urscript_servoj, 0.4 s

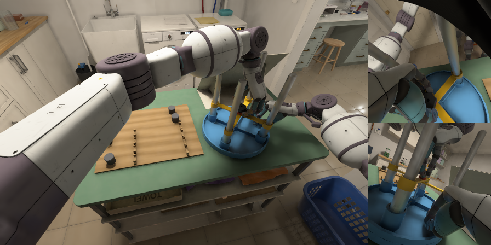R joints 65 43 -36 67 115 -69 -68, 796 -292 39, 3 47 -88, 40 81 44, 0, tips 20 56 151, 30 65 155, 6 61 152. L joints 106 0 -83 55 102 -90 -81, 758 -178 161, 15 20 -97, 71 66 25, 40, tips 22 -28 153, 31 -90 154, 5 -88 155. Torso joints 475. Base. Head 6 46. Camera 197 7 618, 70 7 -72, 10 -99 0
servoj([1.1262, 0.7478, -0.6204, 1.1649, 2.0006, -1.1964, -1.1931]) # right
rq_move(255) # right
set_thumb([0.020, 0.056, 0.151]) # right
set_index([0.030, 0.065, 0.155]) # right
set_middle([0.006, 0.061, 0.152]) # right
servoj([1.8445, 0.0022, -1.4446, 0.9593, 1.7868, -1.5773, -1.4185]) # left
rq_move(169) # left
set_thumb([0.022, -0.028, 0.153]) # left
set_index([0.031, -0.090, 0.154]) # left
set_middle([0.005, -0.088, 0.155]) # left
set_torso([0.475])
set_base([0.000, 0.000, 0.0000])
set_head([0.1007, 0.7987])

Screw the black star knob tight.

servoj([1.1260, 0.7434, -0.6241, 1.1543, 1.9977, -1.1986, -1.1964]) # right
set_thumb([0.026, 0.085, 0.136]) # right
set_index([0.029, 0.040, 0.142]) # right
set_middle([0.007, 0.053, 0.148]) # right
servoj([1.8439, 0.1294, -1.4690, 1.1706, 1.6552, -1.2771, -0.5368]) # left
rq_move(135) # left
set_thumb([0.022, -0.020, 0.153]) # left
set_index([0.030, -0.099, 0.154]) # left
set_middle([0.005, -0.098, 0.154]) # left
set_base([0.000, 0.000, -0.0003])
